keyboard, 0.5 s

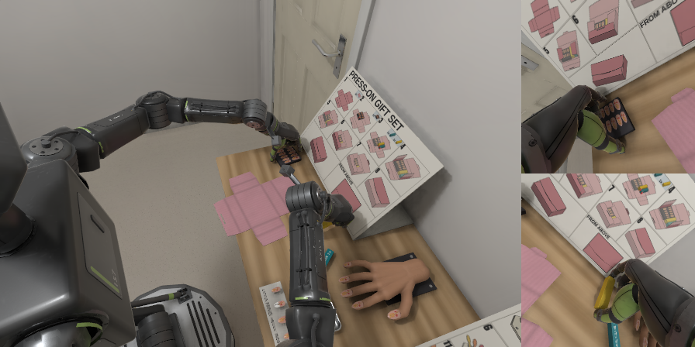R 167 689 401, 0 100 0, 89 0 46, 44, tips 15 6 124, 15 86 125, 6 44 63, -10 43 56, -22 42 51. L 77 727 686, 0 100 0, -91 0 -41, 63, tips 15 6 124, 15 -99 126, 6 -44 74, -10 -40 66, -21 -39 59. Base. Camera 1548, -1 77 64, 100 2 0

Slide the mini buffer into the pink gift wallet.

R> x15 L> f3 w1 x9 thumb 0 -6 1 index 0 2 1
